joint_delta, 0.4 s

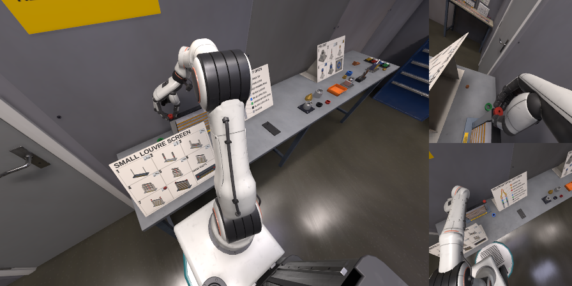R joints 17 23 90 18 80 -121, 638 -36 233, -1 1 -100, 42 91 0, 17, tips 21 47 177, 34 83 178, 9 87 179, -15 61 79, -31 60 72. Torso joints 538. Base. Head -34 52. Camera 4 114 778, 51 -34 -79, -56 -83 0

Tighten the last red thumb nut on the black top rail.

R487415616582285745485t502518495i498492497m499490496r500501500l501500500 B500500500
